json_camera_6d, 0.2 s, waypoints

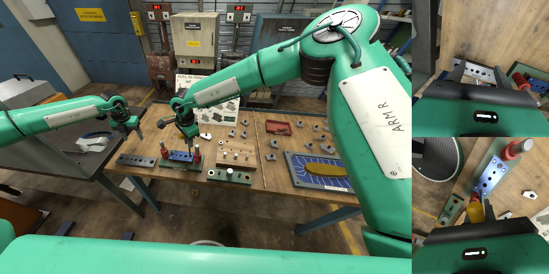R -76 28 607, 0 70 71, -60 -57 56, 19. L -365 4 692, 0 70 71, 100 -2 2, 68. Base. Head 3 46. Camera 615, 0 -70 -72
{"right": {"position": [-0.076, 0.028, 0.607], "rotation": [-0.798, 0.428, -0.424, -0.603, -0.569, 0.559], "gripper": 0.019}, "left": {"position": [-0.365, 0.004, 0.692], "rotation": [-0.030, -0.714, 0.700, 1.000, -0.025, 0.017], "gripper": 0.068}, "base": [0.000, 0.000, 0.000], "head": [0.051, 0.798]}

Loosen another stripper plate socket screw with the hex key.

{"right": {"position": [-0.076, 0.032, 0.612], "rotation": [-0.891, 0.322, -0.321, -0.455, -0.636, 0.624], "gripper": 0.011}, "left": {"position": [-0.365, 0.004, 0.693], "rotation": [-0.030, -0.714, 0.700, 1.000, -0.025, 0.017], "gripper": 0.068}, "base": [0.000, 0.000, 0.000], "head": [0.068, 0.795]}
